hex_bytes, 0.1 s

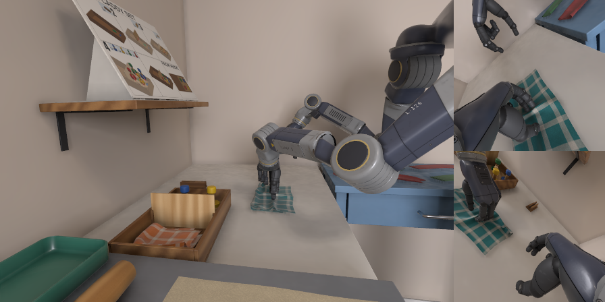R 234 210 1050, 0 100 0, -100 0 -5, 60, tips 15 9 125, 24 84 126, 7 84 125, -10 40 66, -21 39 59. L 151 298 854, 0 100 1, -20 1 -98, 29, tips 14 -22 125, 23 -67 125, 7 -66 125, -10 -41 66, -21 -39 59. Base. Camera 1114, -1 17 99, 100 3 0

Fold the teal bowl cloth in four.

800800800800800800619800800800800800800800800800800800800800800800800800800800800800CB680A7E1802800810807800819801800800800800800800800800800
